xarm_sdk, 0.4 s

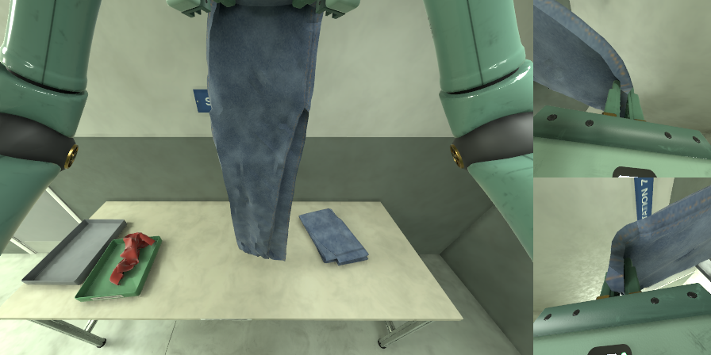R 572 -63 1887, 85 47 -23, -26 0 -97, 9. L 573 75 1889, 85 -47 -23, 26 0 97, 8. Base. Head 0 37. Camera 100 0 1817, 80 0 -61, 0 -100 0
right.set_servo_cartesian([572.4, -62.8, 1887.5, -103.4, 7.0, -62.8])
right.set_gripper_position(66)
left.set_servo_cartesian([573.4, 74.8, 1889.2, 103.3, 7.1, 62.8])
left.set_gripper_position(61)
base.move(0.0, 0.0, 0.0)
head.move(0.1, 37.2)

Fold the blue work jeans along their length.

right.set_servo_cartesian([569.5, -63.5, 1888.7, -103.2, 6.9, -62.8])
right.set_gripper_position(38)
left.set_servo_cartesian([571.1, 75.7, 1890.8, 103.0, 6.9, 62.9])
left.set_gripper_position(52)
base.move(24.6, 0.0, 0.0)
head.move(0.0, 37.3)
